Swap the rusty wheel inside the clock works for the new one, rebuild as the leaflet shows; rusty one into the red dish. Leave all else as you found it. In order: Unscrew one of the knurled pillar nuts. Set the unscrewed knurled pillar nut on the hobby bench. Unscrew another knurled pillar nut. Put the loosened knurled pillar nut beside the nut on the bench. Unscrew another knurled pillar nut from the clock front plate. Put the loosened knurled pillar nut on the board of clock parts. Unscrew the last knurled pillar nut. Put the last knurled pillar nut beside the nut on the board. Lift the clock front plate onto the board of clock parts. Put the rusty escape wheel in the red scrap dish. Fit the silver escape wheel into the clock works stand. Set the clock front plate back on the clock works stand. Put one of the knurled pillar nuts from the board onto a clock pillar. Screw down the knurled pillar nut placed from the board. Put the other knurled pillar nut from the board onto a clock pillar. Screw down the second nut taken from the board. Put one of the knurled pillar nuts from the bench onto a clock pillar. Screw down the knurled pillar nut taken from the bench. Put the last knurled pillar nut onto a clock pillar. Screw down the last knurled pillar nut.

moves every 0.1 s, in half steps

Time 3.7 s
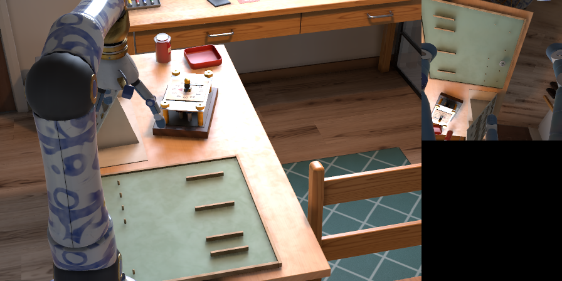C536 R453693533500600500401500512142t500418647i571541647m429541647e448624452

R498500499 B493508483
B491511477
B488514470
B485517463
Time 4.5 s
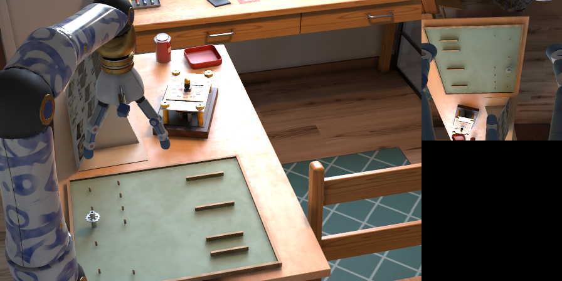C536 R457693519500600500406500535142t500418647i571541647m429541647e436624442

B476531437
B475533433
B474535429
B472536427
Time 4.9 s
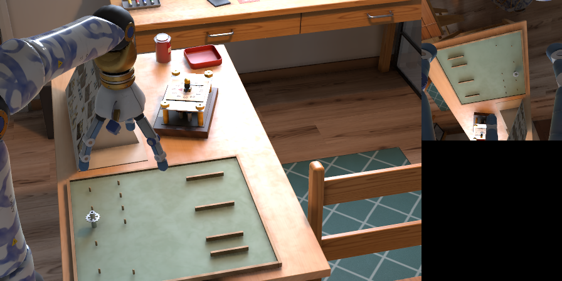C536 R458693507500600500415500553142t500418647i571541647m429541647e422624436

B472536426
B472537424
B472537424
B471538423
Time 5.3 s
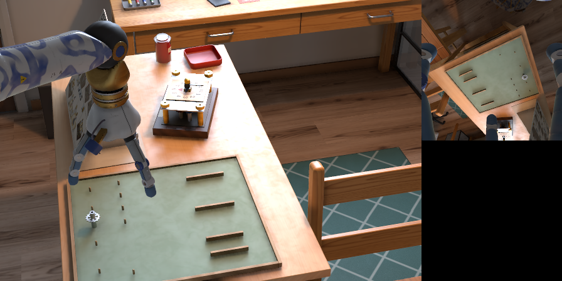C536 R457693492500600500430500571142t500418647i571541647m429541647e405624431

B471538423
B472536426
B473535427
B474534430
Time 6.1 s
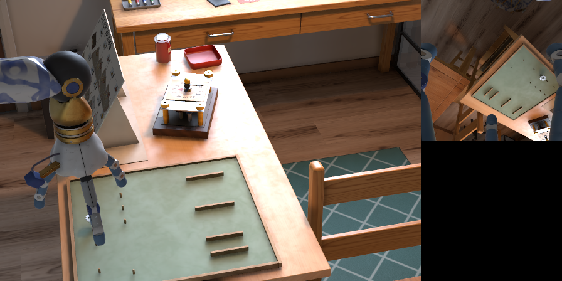C536 R446693470500600500462500593142t500418647i571541647m429541647e373624434

B481524451
B482521456
B485518462
B488515468
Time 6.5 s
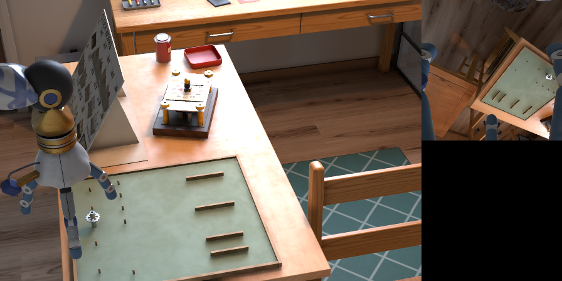C536 R440693463500600500476500597142t500418647i571541647m429541647e364624438

B491511476
B493508483
B495505489
hold
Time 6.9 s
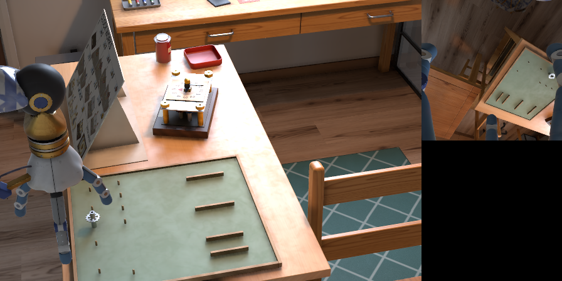C536 R438693461500600500481500598142t500418647i571541647m429541647e360624440

B500503499
B501505500
B501509501
B501512501
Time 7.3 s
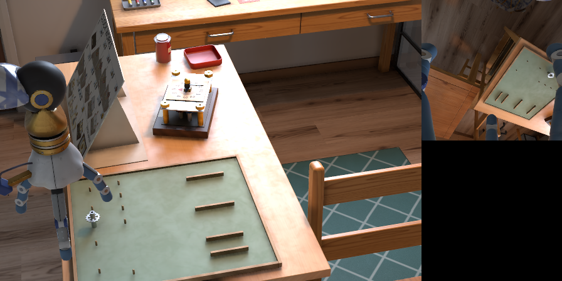C536 R438693464500600500481500598142t500418647i571541647m429541647e360624442

B501516500
B502519500
B502523500
B502526500
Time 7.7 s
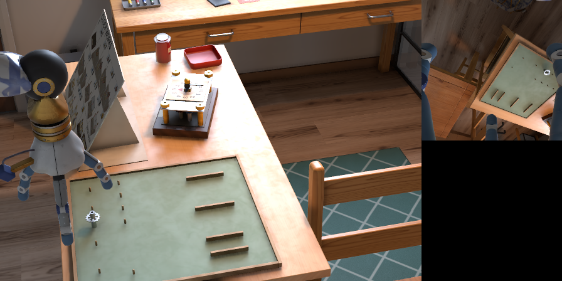C536 R437693473500600500481500598142t500418647i571541647m429541647e359624450

B502529500
B502533500
B503536500
B503538500
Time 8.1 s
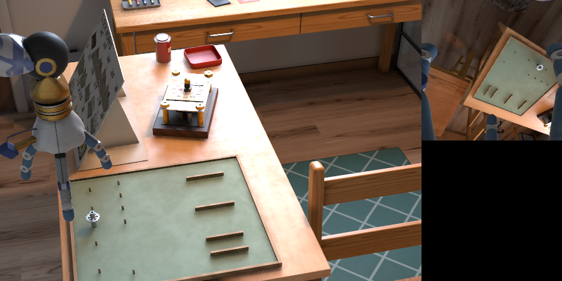C536 R435693487500600500481500598142t500418647i571541647m429541647e357624464

B503541500
B503544500
B504546500
B504547499
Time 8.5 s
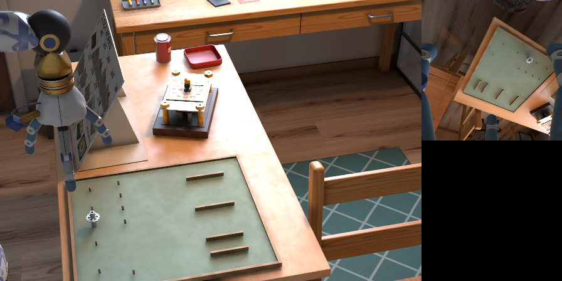C536 R433693507500600500481500598142t500418647i571541647m429541647e355624483

B504550499
B503552500
B504553500
B504554500
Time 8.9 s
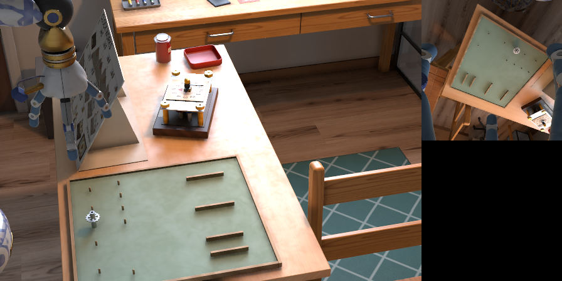C536 R430693529500600500481500598142t500418647i571541647m429541647e352624505

B504556500
B504558500
B504557500
B505558500
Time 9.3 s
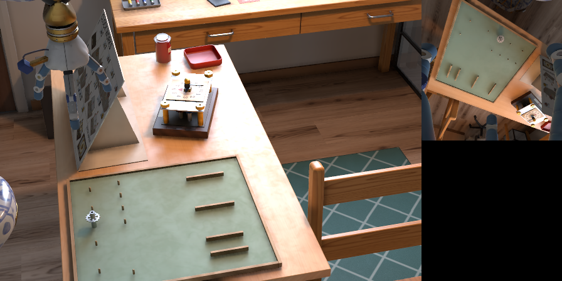C536 R427693553500600500481500598142t500418647i571541647m429541647e349624529

B505559500
B504558500
B504558500
B505557500
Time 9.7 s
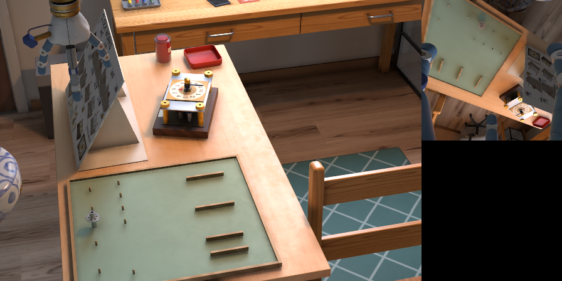C536 R424693579500600500481500598142t500418647i571541647m429541647e346624555

B505556499
B504556499
B504555500
B504553500
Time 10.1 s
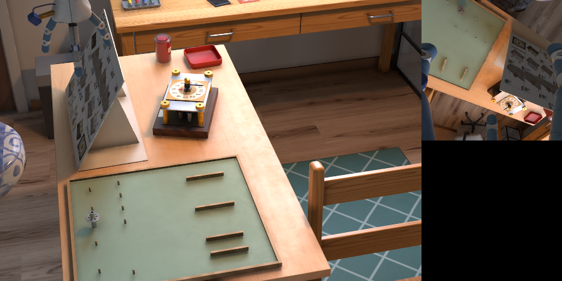C536 R421693603500600500481500598142t500418647i571541647m429541647e343624579

B504552500
B504551500
B503549500
B503546500
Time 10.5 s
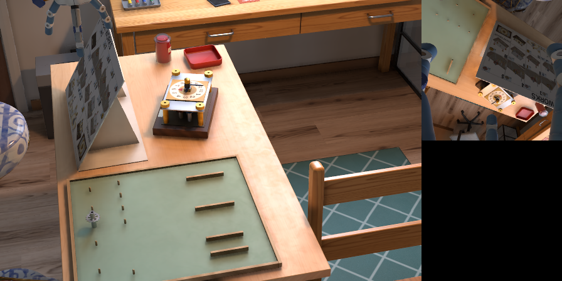C536 R418693624500600500481500598142t500418647i571541647m429541647e340624601

B503544500
B503541500
B503540500
B503537500
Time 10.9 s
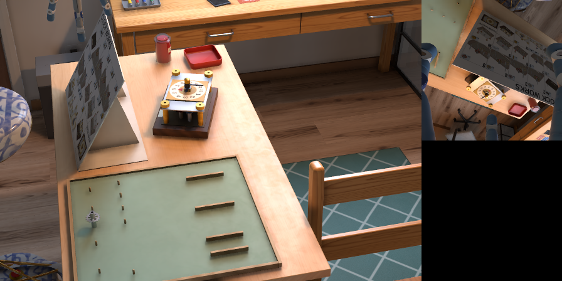C536 R416693642500600500481500598142t500418647i571541647m429541647e338624619

B503533500
B502529500
B502527500
B502524500
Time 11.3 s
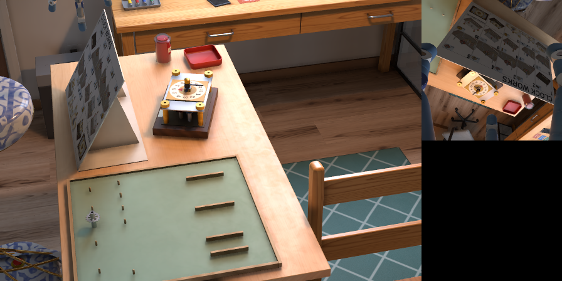C536 R415693655500600500481500598142t500418647i571541647m429541647e336624632

B502520500
B501517499
B501514500
B501510500
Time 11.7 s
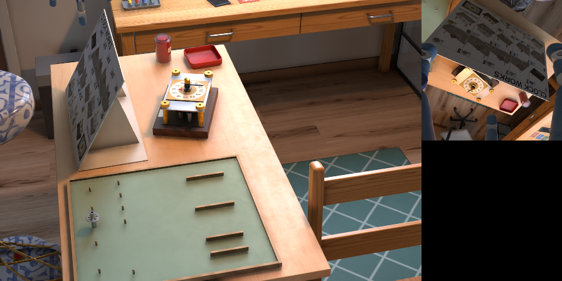C536 R414693662500600500481500598142t500418647i571541647m429541647e335624640

B500506500
hold
hold
hold
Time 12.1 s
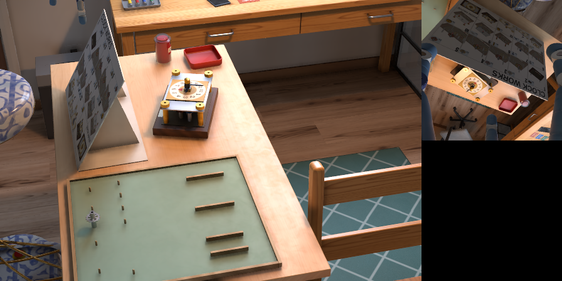C536 R414693663500600500481500598142t500418647i571541647m429541647e335624641

hold
hold
R517510514500546500500t500502500i498499500m502499500
R538522529500594500500t500508500i493496500m507496500
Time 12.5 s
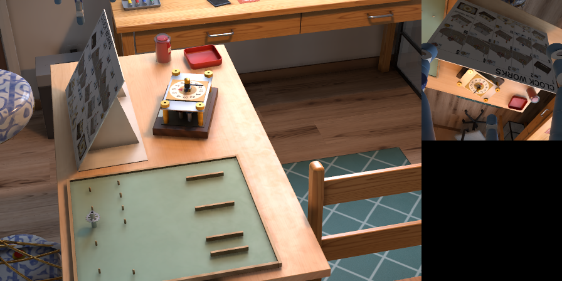C536 R416694664500600500504500600142t500419647i570540647m431540647e337624642

R558534546500612500500t500512500i490494500m510494500
R571542558500612500500t500511500i490495500m509495500
R573550562501610498500t500508500i491495500m509495500
R573554562501612498500t500506500i491495500m509495500
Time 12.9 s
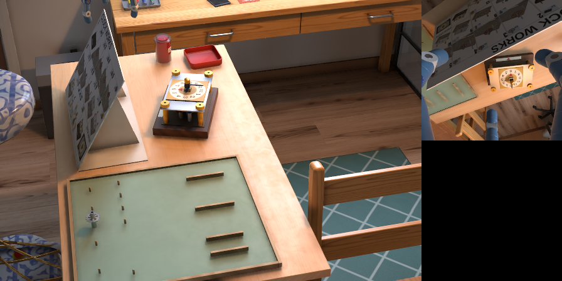C536 R431704677499600499578501563118t500433647i557533647m442533647e353627649

R570558562501614498500t500505500i491494500m509495500
R570562562500612497500t500505500i491495500m509495500
R567566560500612497500t500507500i491495500m509495500
R564568554501610496500t500508500i490495500m509494500
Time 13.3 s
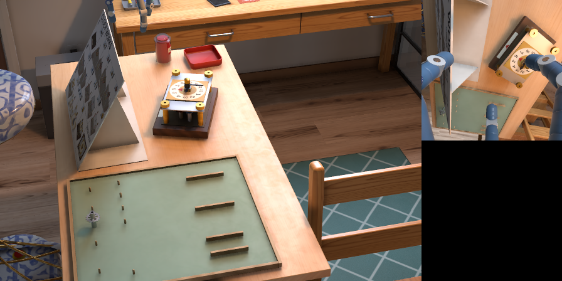C536 R444716688499600499600501494099t500439647i548528647m452528647e371636660

R563570553501612496500t500508500i490494500m509494500
R562574550500612497500t500508499i490494496m510494496
R559580548500610497500t500508499i490494491m510494492
R556586542501610496500t500508500i490494488m511494489
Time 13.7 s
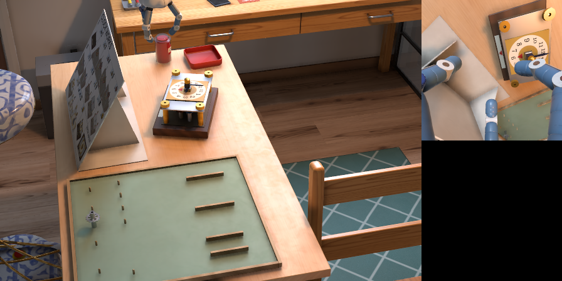C536 R458735700499600499553500415070t500450646i533519641m466519642e384649672

R549592539501612496500t500510497i490494489m511494489
R542596533503612497500t500512493i490494494m510495493
R533600526500612497500t500512489i497498497m508496496
R523598517500612497500t500512489i497498499m502499499
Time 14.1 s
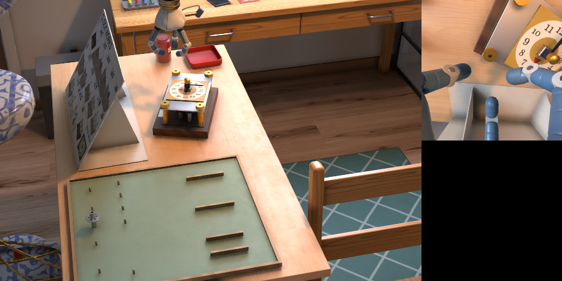C536 R466756707499600499472499404044t500465638i524514633m477514633e393666683

R512582510500612497500t500510493i497499500m502498500
R505558504500604497500t500508497m501499500
R500528500501564496500t500504501i497498499m503498499
R498508499501522498500t500503499i488493492m513493492
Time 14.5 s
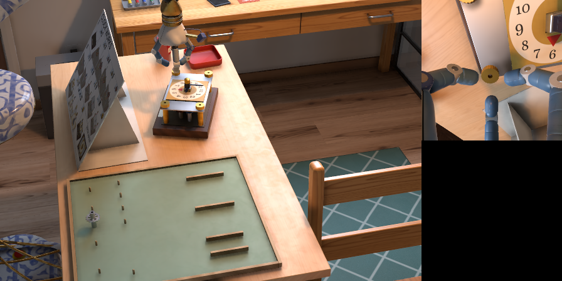C536 R467766708500600500422500437035t500474634i521512632m479512632e394675688

R500500500t500497499i500499500m501500500
Rt500501499i502501501
R500502500m494504504
R503512500
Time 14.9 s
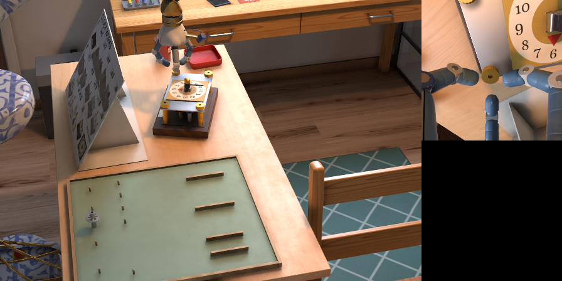C536 R467767708499600500422500437033t500474633i521512632m480512633e394675688

R504524501
R504528501m499500500
R502526501
R500516500
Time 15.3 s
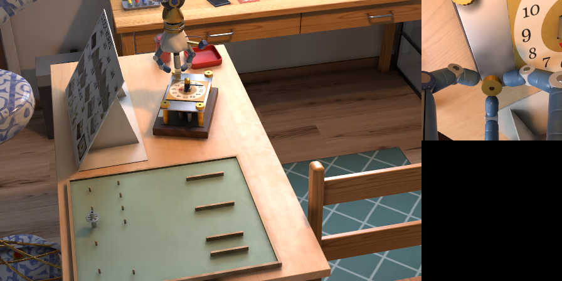C536 R468772708499600500423499437034t500475633i521512632m479512633e396679688

hold
hold
hold
Rt500505500i496498501m504497500
hold
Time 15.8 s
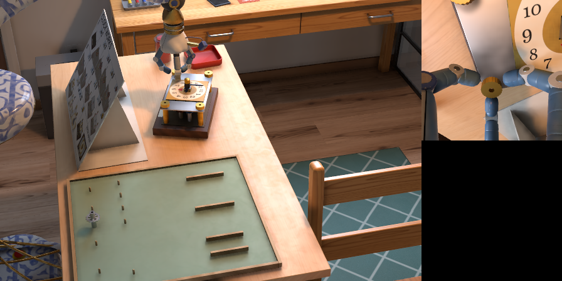C536 R468773708499600500423500437033t500476633i521512632m479512633e396679688

Rt500505500i496498500m505498500
Rt500504500i495497500m505498500
Rt500503500i495497500m505498500
Rt500498500m502499500
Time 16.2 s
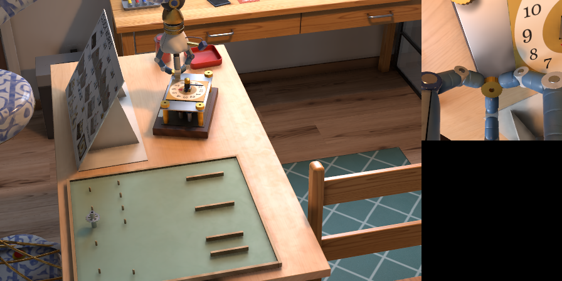C536 R468773708500600500423500437021t500481633i515509634m484509634e396679688

Rt500501498i496498497m504498497
Rt500507495i490494492m511493492
R497500500501498498500t500513492i484491486m517490486
R493498499501494498500t500509495i487493490m514492490
R485496496500490500500m513493491
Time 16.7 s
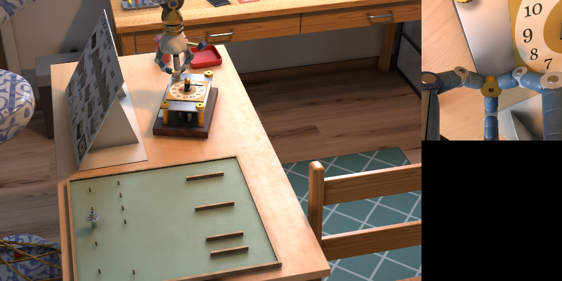C536 R468773708500600501424501435018t500481632i515507632m486507631e396678688

R480496493499488502500t500510494i486493490
R472496492499488502500t500512493i484493489m514495491
R471496491500488500500t500514491i482493487m516494489
R471496491500488500500t500515491i481492486m516494488
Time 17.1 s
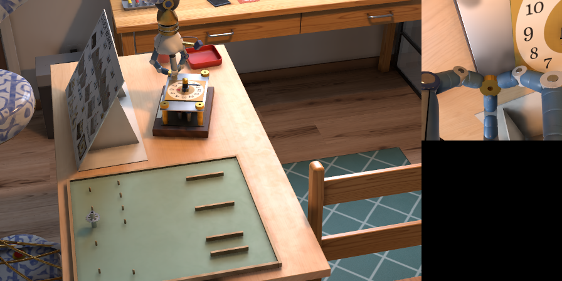C536 R464773707500600500430501429018t500480632i515507632m487506631e393674688

R469496490499488502500
R471496488499488502500m515494489e481478504
R471496488500488500500
R472496490500488500500
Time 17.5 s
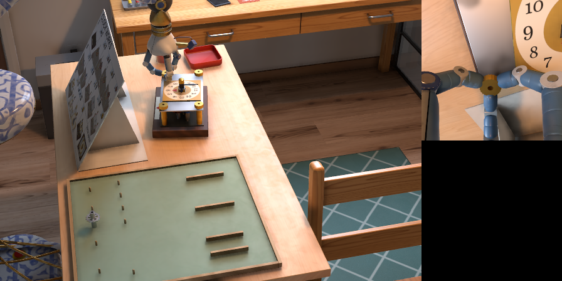C536 R459773706500600500437501423018t500481632i516507632m487505631e390669689

R473496488499488502500
R472496487499488502500
R471496488500488500500
R472496490500488500500
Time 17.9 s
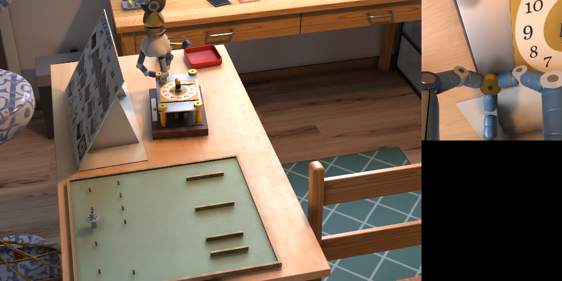C536 R454773704500600500444500417017t500481632i516507632m488505631e388665688

R477496493499488502500t500515490m515496490
R485496496499492502500
R498496499
R504496501
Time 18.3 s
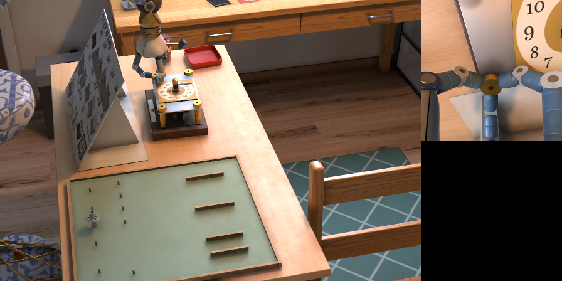C536 R452773703500600500449500414017t500482632i516508632m488506631e387664688

hold
Rt500511492i484491489m513495491
hold
Ri484490488m514495491
Rt500509493i486491490m512497493
Rt500508494i487492491m511497494
R500496500500474500500t500509494
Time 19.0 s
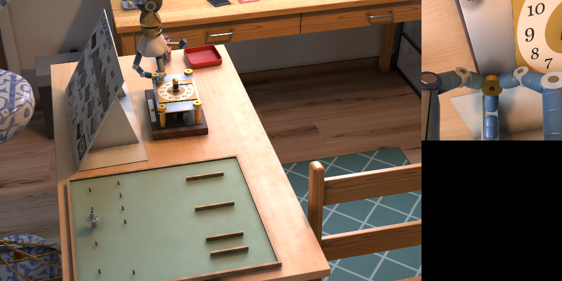C536 R452773704500600499451500413018t500482632i515509633m487507632e387664688

R500496500500430500500t500508494m511497494
R500498500502398501500i488492491m510498494
R500498500502388501500
R500496500500388500500
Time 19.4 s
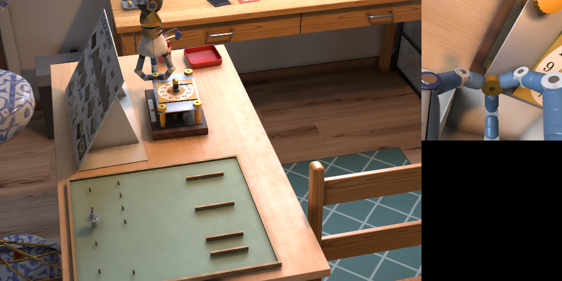C536 R453773703500600499523499403018t500483632i515509633m486508632e390663683

R499496502500388500500
R499496502502388501500
R500496503502386501500t500507495i489492492m510498495
R500496503500388500500
